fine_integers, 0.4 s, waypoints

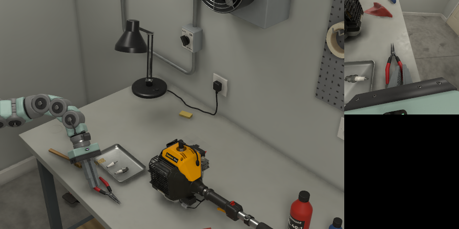R 485 283 29, 64 -20 -74, -3 -97 24, 9. Base. Camera 1712 -519 1379, -58 57 -58, 70 71 -1
48470,28287,2901,27308,785,9966,896,0,0,0

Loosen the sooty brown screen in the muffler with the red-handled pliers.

48548,29446,6778,28115,146,10252,0,7,-1,-1
